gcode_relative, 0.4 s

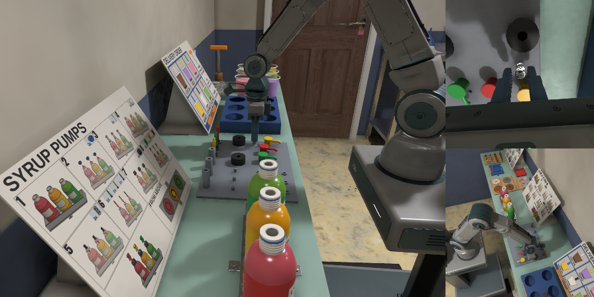R 461 -158 844, 0 1 -100, -1 -100 -1, 22. Camera 471 777 1265, 9 -89 -45, -100 -10 0

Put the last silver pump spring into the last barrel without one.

G91 G1 X-0.5 Y0.0 Z-1.3 A-0.1 B-0.1 C0.0 S15.7
